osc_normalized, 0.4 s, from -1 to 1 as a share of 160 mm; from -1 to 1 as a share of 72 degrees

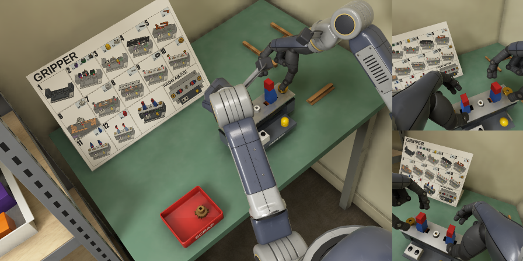R 569 -119 169, 1 45 -90, 100 3 3, 50, tips 15 15 124, 24 80 126, 6 79 125, -10 41 64, -21 39 59. L 569 -7 167, 3 -42 -91, -100 -1 -2, 49, tips 15 -15 125, 24 -79 126, 6 -79 126, -10 -40 62, -22 -39 58. Base. Camera 37 369 940, 55 -26 -79, -60 -79 -16

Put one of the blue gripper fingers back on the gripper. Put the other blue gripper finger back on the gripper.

[-0.194, -0.367, 0.302, 0.000, 0.000, 0.000, -0.45, -0.001, -0.057, 0.001, 0.000, 0.052, 0.001, 0.001, 0.050, 0.003, 0.000, 0.000, 0.000, 0.000, 0.000, 0.000, -0.182, 0.363, 0.301, 0.000, 0.000, 0.000, -0.41, -0.001, 0.047, 0.001, 0.000, -0.053, 0.001, 0.000, -0.047, 0.001, 0.001, 0.001, 0.017, 0.000, 0.000, 0.000, 0.000, 0.000, 0.000]
